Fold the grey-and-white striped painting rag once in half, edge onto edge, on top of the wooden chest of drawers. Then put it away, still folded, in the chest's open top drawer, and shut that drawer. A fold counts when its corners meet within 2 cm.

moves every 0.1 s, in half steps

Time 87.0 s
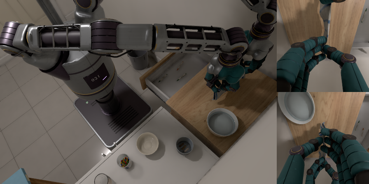C559 R570723383509599506434501575000t500487732i537505734m500514737r463502733e451612376 L604726412499600500434500575000t500512732i537500732m500485737r463500731e521584466

R496496502
hold
R496496499
hold
hold
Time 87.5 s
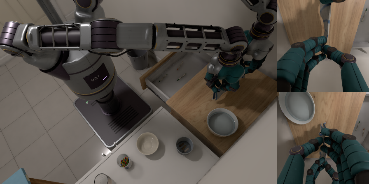C559 R570723383509599506434502575000t500487732i537506734m500514738r463502733e451612376 L604726412500600500434500575000t500512732i537500732m500485737r463500731e521584466

hold
hold
hold
hold
hold
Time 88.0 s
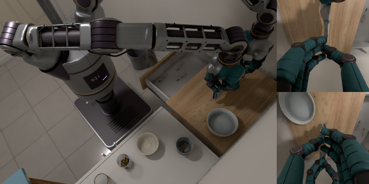C559 R570723383509599506434502575000t500487732i537506734m500514738r463502733e451611376 L604726412500600500434500575000t500512732i537500732m500485737r463500731e521584466

hold
hold
hold
hold
hold
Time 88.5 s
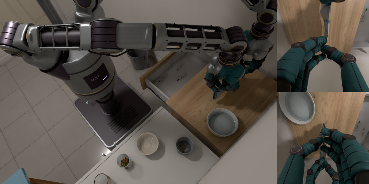C559 R570723383509599506434502575000t500487732i537506734m500514738r463502733e451612376 L604726412500600500434500575000t500512732i537500732m500485737r463500731e521584466

hold
hold
hold
R486496510 L489496510
R477496521 L480496520e501498517
R471494529 L471494529e498492525
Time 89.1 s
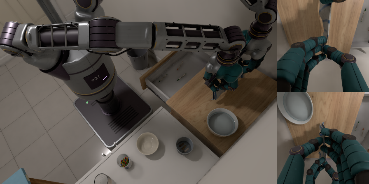C559 R568723384509599506434502575000t500487732i537506734m500514738r463502733e450608375 L603727414500600500434500575000t500512732i537500732m500485737r463500731e521582468

R467492531t500507497i500499499m500488495r500499500 L469492532
R464494534502498501500t500508496i500498499 L467494536
R463496538t500510496m500487495r500498500 L465496539
R460496543t500511495i500498499m500486494r500498499 L460496543
R457496548t500509496m500487495r500499500 L458496546
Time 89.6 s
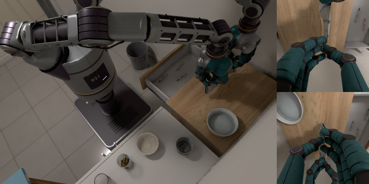C559 R559723395510599506434502575000t500487732i537504733m500514737r463500733e446596373 L593726424501600500434500575000t500512732i537500732m500485737r463500731e516574476

R453494550t500511495m500486494r500499499 L454494551
R450494554502500504500t500512494i500498499m500485494r500499499 L450494554
R448496554 L449496555
R447498556 L449496555
R448496554 L448496557
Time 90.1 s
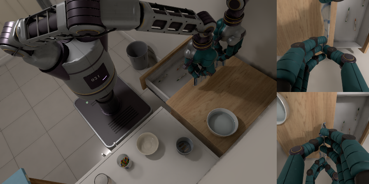C559 R546723409509599506434502575000t500487731i537502732m500515737r463498731e442585375 L581726439501600500434501575000t500512732i537500732m500485737r463500731e509564485

R448496557 L448496557
R448496557 L448496557
R447498556 L448496557e484484532
R449498555502500504500 L448498557e484486532
R449504555 L449504555e485490526
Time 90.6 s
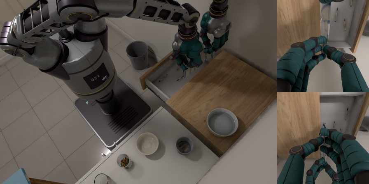C559 R533723425509599506434501575000t500487731i537502732m500515737r463498731e439575380 L567726455501600499434501575000t500512732i537500732m500485737r463500731e502556493

R453516550 L454516551e493498522
R460532543 L460528543e505510515
R477550523 L477544523e524526504
R492564504 L495558504502500501500e539544492
R510568485t500511495 L512560486
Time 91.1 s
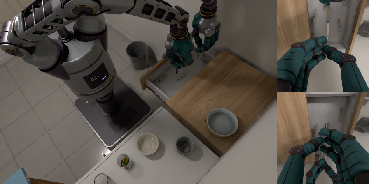C559 R525735434508599506434501575000t500487731i537502732m500515737r463499731e441578386 L560737463500600499434501575000t500512732i537500732m500485737r463500731e503558496

R519562472t500512495 L518554473
R531544460 L528538461
R537530455 L535524454
R541520448 L542514446
R545516446499500497500 L545510446
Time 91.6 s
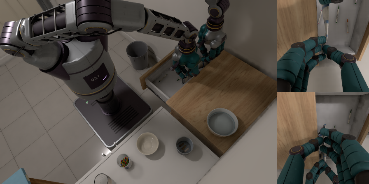C559 R534748423507600507434499575000t500487731i537502732m500515737r463499731e446592381 L569748453499600500434499575000t500512732i537500732m500485737r463500731e513570489

R546512444 L546508444
R545508446 L546506444
R545506446 L545506446
R545504446 L545506446
R541506448 L541506448
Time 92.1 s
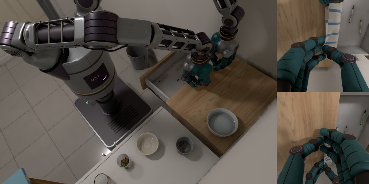C559 R547751408506600507434499575000t500487731i537502732m500515737r463499731e449605375 L582751438499600500434499575000t500512732i537500732m500485737r463500731e520581479

R541504453 L539504451
R537504458 L536504456
R532504462 L532504459e519542479
R529504464 L528504465
R526504467 L525504469
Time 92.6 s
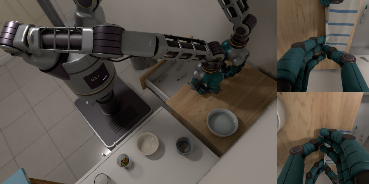C559 R558753396507600507434499575000t500487731i537502732m500515737r463499731e451617375 L592754426499600501434499575000t500512732i537500732m500485737r463500731e524590472

R520506473 L521504471
R520504477 L519504474
R515502481 L516502479
R513500484t500508496i500502501m500487495r500502501 L513500484
R505500492t500510496i500501501m500486495r500501501 L505498492
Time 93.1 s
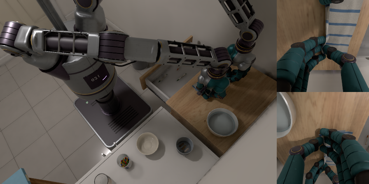C559 R563755390507599507434499575000t500487731i537502732m500515737r463499731e453626376 L598756420499600500434499575000t500512732i537500732m500485737r463500731e526597468

Rt500506498i500503502m500488496r500503502
Rt500505498m500489496
hold
Ri500501500
hold
hold
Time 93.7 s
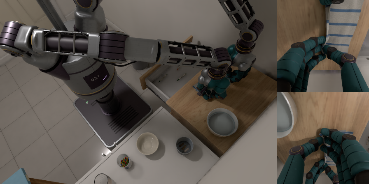C559 R564755389508599507434500575000t500487732i537505733m500514737r463501733e453626377 L598756419500600500434500575000t500512732i537500732m500485737r463500731e526597468

hold
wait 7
R496492499t500505498i500501500m500490496r500502500 L497492501t500488494i500499500m500514495r500499500
R494490501t500503499i500503501m500492497r500505501 L497490501t500492496i500496501m500511496r500495501
R488488507499500502500t500496500i500510501m500500497r500513501 L496488507t500503499i500486503m500501497r500486503
R484488513t500499500i500506501m500497497r500509501 L492488512t500501500i500490503m500504498r500490503
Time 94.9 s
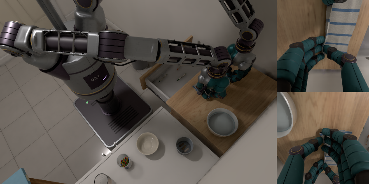C559 R563754390507600506434500575001t500485732i537510734m500514736r463508734e453624376 L598755420500600500434500575000t500513732i537492733m500485736r463492733e526596468

R483490515497500501500t500493500i500509501m500503497r500513501 L491490518498500499500t500507500i500488502m500498498r500488502
R483494515496500502500t500496500i500503500m500501498r500508501 L491492518t500505501i500496501m500500499r500496501
R483496515t500491500i500507500m500507499r500512501 L491494518t500511500i500492500m500494498r500492500
R487494513t500497500i500503500m500503500r500503500 L492496516t500503500i500498500m500498500r500498500
R488494511499500502500t500494500i500508500m500507501r500505500 L489496517500500500500t500506500i500493500m500493500r500493500
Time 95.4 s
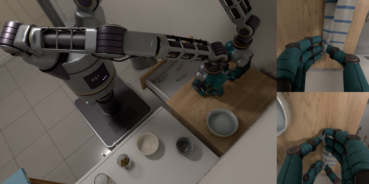C559 R560754394506600504434501575012t500478732i537518734m500519734r463520735e452620377 L596754425501600499434501575011t500522732i537483735m500482734r463483734e525593471

R484496513499500504500t500498500i500504500m500503501r500501500 L489494517t500501500i500496500m500497501r500496500
R485496516t500492500i500508500m500508501r500507500 L491494518t500507500i500491500m500492500r500491500
R486496515499500502500t500497500i500502500m500502500r500502500 L489496517t500502500i500497500m500498500r500497500
R486496515t500493500i500507500m500507500r500507500 L488496514t500507500i500494500m500494500r500494500
R484496513t500490500i500510500m500510500r500510500 L487496513t500510500i500490500m500490500r500490500
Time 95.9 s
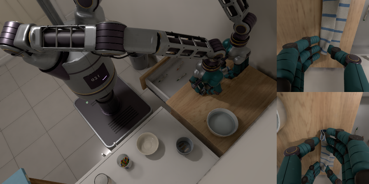C559 R556754398504600503434500575027t500471732i537526734m500526735r463526735e453617379 L594754429501600499434501575024t500528732i537475735m500475734r463475734e524590474

Rt500485500i500516500m500516500r500515500 L490496508500500500500t500515500i500485500m500485500r500485500
R494494501t500482500i500518500m500518500r500517500 Lt500518500i500482500m500482500r500482500
R497496501t500481500i500518500m500518500r500518500 Lt500519500i500482500m500482500r500482500
Rt500481500i500518500m500518500r500519500 Lt500519500i500482500m500482500r500482500
Rt500481500i500518500m500518500r500519500 Lt500519500i500482500m500482500r500482500
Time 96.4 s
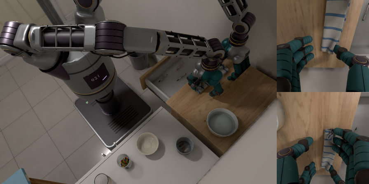C559 R556754398504600503434500575078t500446732i537552735m500553735r463553735e452617379 L593754429501600499434501575076t500553732i537449735m500449735r463449735e524589475

Rt500482500i500517500m500517500r500517500 Lt500518500i500483500m500483500r500483500
hold
Rr500506500
hold
hold
hold
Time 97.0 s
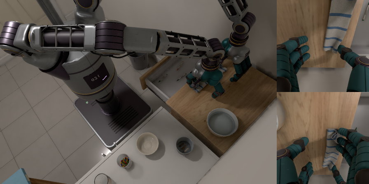C559 R556754398504600503434500575107t500431732i537566735m500566735r463566735e452617379 L593754429501600499434501575104t500568732i537435735m500435735r463435735e524589475

R492494504t500501500i500498500m500498500r500498500 L491496506t500499500i500502500m500502500r500502500
R487496508t500507500i500493500m500493500r500493500 L488496511t500493500i500507500m500507500r500507500
R483496511t500512500i500488500m500488500r500488500 L487494513t500488500i500512500m500512500r500512500
R483496511t500512500i500488500m500488500r500488500 L487494513t500488500i500512500m500512500r500512500
R485496509t500512500i500488500m500488500r500488500 L487496513t500488499i500512500m500512500r500512500
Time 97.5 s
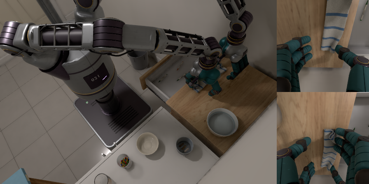C559 R553754401504600503434500575088t500440732i537556735m500556735r463556735e452614378 L591754432501600499434502575085t500559732i537445735m500445735r463445735e523587476

R485498509t500512500i500488500m500488500r500488500 L486496515t500488499i500512500m500512500r500512500
R485498509t500512500i500488500m500488500r500488500 L486498515t500487500i500512500m500512500r500512500
R483500511t500513500i500488500m500487500r500487500 L487500513t500488500i500513500m500512500r500512500
R485500509t500513500i500488500m500487500r500487500 L487502513t500488500i500513500m500512500r500512500
R483500511t500513500i500488500m500487500r500487500 L487504513t500488500i500513500m500512500r500512500
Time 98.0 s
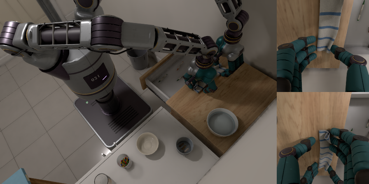C559 R550755403504600503434500575048t500459732i537537735m500536735r463536735e451611378 L588755436501600499434501575047t500540732i537465735m500464735r463464735e522586478

R485498509t500513500i500488500m500487500r500487500 L487502513t500488500i500513500m500512500r500512500
R485498509t500506500i500495500m500494500r500494500 L487500513t500495500i500506500m500505500r500505500
R486496510t500506500i500495500m500494500r500494500 L488498511t500495500i500506500m500505500r500505500
R489496510t500506500i500495500m500494500r500494500 L490498508t500495500i500506500m500505500r500505500
L492496504
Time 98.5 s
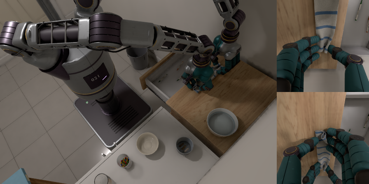C559 R547755406504600503434500575027t500470732i537527735m500525735r463525735e451608378 L586756438501600499434502575028t500531732i537476735m500474735r463474735e522585480

Rt500506500i500494500m500494500r500494500 Lt500495500i500506500m500505500r500505500
Rt500506500i500495500m500494500r500494500 Lt500495500i500506500m500505500r500505500
Rt500506500i500495500m500494500r500494500 Lt500495500i500506500m500505500r500505500
Rt500506500i500494500m500494500r500494500 Lt500495500i500506500m500506500r500506500
Rt500506500i500494500m500494500r500494500 Lt500495500i500506500m500506500r500506500
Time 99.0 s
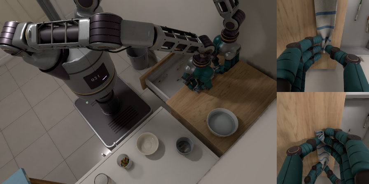C559 R547755406504600503434500575008t500479732i537518735m500516735r463515735e451608378 L585756439501600499434501575012t500523732i537485735m500482735r463483735e522585480

Rt500506500i500494500m500494500r500494500 Lt500495500i500506500m500506500r500506500
Rt500506500i500494500m500493500r500494500 Lt500495500i500506500m500506500r500506500
Rt500506499i500494499m500493499r500494499 Lt500495500i500507500m500506500r500506500
Rt500506500i500494500m500493499r500494500 Lt500495500m500506500r500506500
Rt500502499i500495500m500496499 Lt500495500i500504499m500507499r500506500
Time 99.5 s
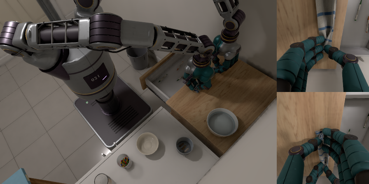C559 R547755406504600503434500575000t500483733i537510735m500512737r463506735e451608378 L585756439501600499434501575001t500518733i537494735m500488736r463491735e522585480

Ri500495500r500498500 Lt500494500m500507499
Rt500506497i500499499m500494497r500498499 Lt500496498i500502499m500505498r500502499
Rt500511496i500498499m500491497r500496498 Lt500490496i500504498m500508497r500504498
R497494501t500516494i500496498m500489496r500494498 L498494499t500485493i500506497m500512495r500506497
R502482494498500499500t500517493i500495498m500488495r500494497 L503482495t500484493i500506497r500506497
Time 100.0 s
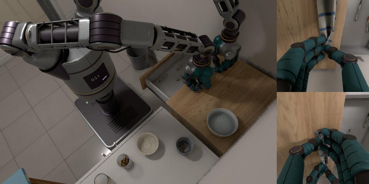C559 R547755406504600503434500575000t500485733i537505733m500513737r463501733e451608378 L586756438501600499434501575000t500516732i537499733m500488737r463498733e522585480

R509470487497500498500 L510468488m500513495
R518468476496500499500t500516493 L519464479498500499500
R524476468496500499500 L525470469r500501500e508518496
R527490463496500499500 L530486465
R528502461494500498500 L533500464
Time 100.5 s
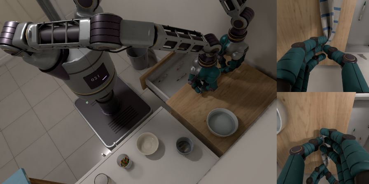C559 R553750398504600500434503575000t500486732i537502732m500514737r463498731e451609379 L593750431501600498434502575000t500515732i537501732m500487737r463501732e522585478

R530512462495500497500 L531512463
R526518464495500497500 L529518467499500497500
R524520468495500497500 L525520469
R520518473 L520516473498500496500
R511510483 L511508483
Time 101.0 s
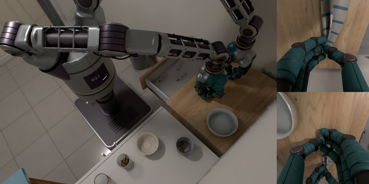C559 R560755389505600497434505575000t500487732i537502732m500514737r463498731e454621381 L600755423501600498434502575000t500515732i537501732m500487737r463501732e526596472

hold
hold
hold
hold
R498496499498500499500
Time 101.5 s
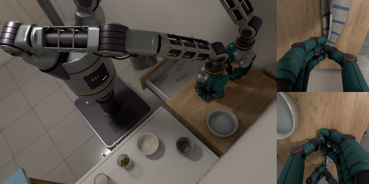C559 R561756388506600496434507575000t500487732i537502732m500514737r463498731e454621381 L600756422502600497434503575000t500515732i537501732m500487737r463501732e526596471

hold
L497496501
R494496501
hold
hold
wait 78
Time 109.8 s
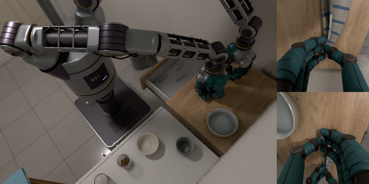C559 R561756388506600496434507575000t500487732i537502732m500515737r463498731e454621381 L600756422502600497434503575000t500515732i537501732m500487737r463501732e526596471

R495478504 L494478501
R493460507503500499500 L489460505
R490442512 L486442507
R486436515503500502500 L481436511
R484436521503500502500 L477436516
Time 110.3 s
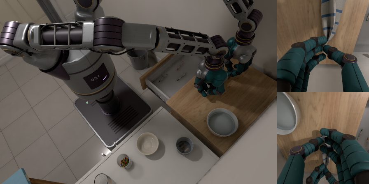C559 R560746391506600497434506575000t500487732i537502732m500515737r463498731e452612379 L598746424503600497434504575000t500515732i537501732m500487737r463501732e523587474

R481440526503500502500 L476440522
R475444531 L474444526
R472444532503500502500 L471444529
R471446533 L467446531
R469448532503500502500 L467450531
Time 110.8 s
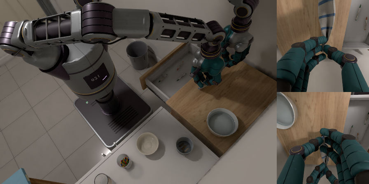C559 R554731399506600499434505575000t500487732i537502732m500515737r463498731e448597378 L591731431503600497434504575000t500515732i537501732m500487737r463501732e515572480

R466456537 L464458536e481474528
R462464540 L461464541e482476531
R459470545 L460470543e480476530
R459472545503498502500 L461472541
R463476538 L465476539
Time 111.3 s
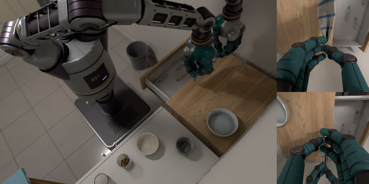C559 R544722410506600501434504575000t500487732i537502732m500515737r463498731e442584379 L581723442503600497434504575000t500514732i537501732m500487737r463501732e507561489

R470480528 L470480531
R482488517 L483488518
hold
hold
hold
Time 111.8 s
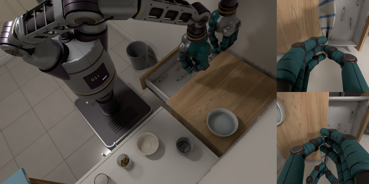C559 R540720414506600501434503575000t500487732i537502732m500515737r463498731e441580380 L578721446502600497434504575000t500514732i537501732m500487737r463501732e504558491

R497494501
hold
hold
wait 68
Lt500490496i500499501m500513495r500498501
Lt500492497i500498502m500511496
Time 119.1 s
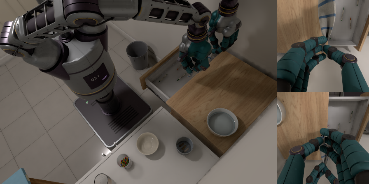C559 R540720414505600502434502575000t500487732i537502732m500515737r463498731e441581380 L578721446502600497434503575000t500515732i537501732m500487737r463501732e504558491

Lt500493497i500497501r500497501
Lt500495498i500497501m500510496r500497501
Lr500497501
Lt500496499m500509497
Lr500498501
Lt500496499i500499501
Lm500508497
Lt500497499
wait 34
R483500515 L483500515
